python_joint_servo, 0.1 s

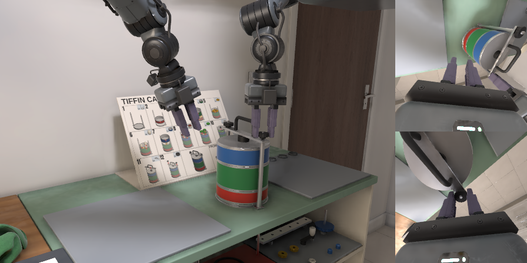R joints 81 -5 -116 114 -71 -18 61, 222 34 211, 0 0 -100, -54 -84 0, 29. L joints 85 59 -121 123 -44 -6 -43, 323 190 223, -5 -37 -93, -13 -92 38, 24. Torso joints 677. Base. Camera -370 693 414, 78 -59 -23, -60 -80 1
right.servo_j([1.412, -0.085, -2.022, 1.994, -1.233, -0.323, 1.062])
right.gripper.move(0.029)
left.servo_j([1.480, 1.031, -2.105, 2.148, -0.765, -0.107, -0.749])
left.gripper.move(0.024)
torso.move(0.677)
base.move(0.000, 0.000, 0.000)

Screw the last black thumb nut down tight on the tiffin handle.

right.servo_j([1.413, -0.082, -2.022, 1.995, -1.227, -0.324, 1.485])
right.gripper.move(0.000)
left.servo_j([1.486, 1.035, -2.103, 2.154, -0.770, -0.104, -0.745])
torso.move(0.675)
